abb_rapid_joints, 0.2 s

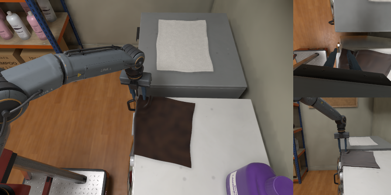R joints -47 38 81 -3 59 -33, 554 492 864, 6 -1 -100, 99 -16 6, 41. Torso joints 522. Camera 619 6 1659, -3 52 -86, 100 3 -2
MoveAbsJ [-46.7,38.2,81.2,-3.0,58.7,-32.7], vmax, fine, tool0;
g_MoveTo 41.4;
Set_torso [522.1];

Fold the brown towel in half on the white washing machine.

MoveAbsJ [-46.2,38.9,80.3,-3.0,58.9,-33.2], vmax, fine, tool0;
g_MoveTo 21.4;
